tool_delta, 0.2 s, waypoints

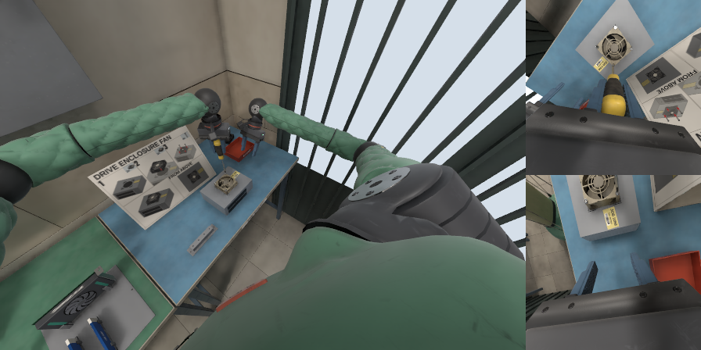R -71 603 653, -25 91 -34, -81 0 58, 60. L -183 503 552, 0 100 0, -100 0 2, 29. Base. Head -38 50. Camera 766, 0 77 64, 100 0 0

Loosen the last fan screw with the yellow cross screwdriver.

R500500500 L499502501501500523471 B500500500
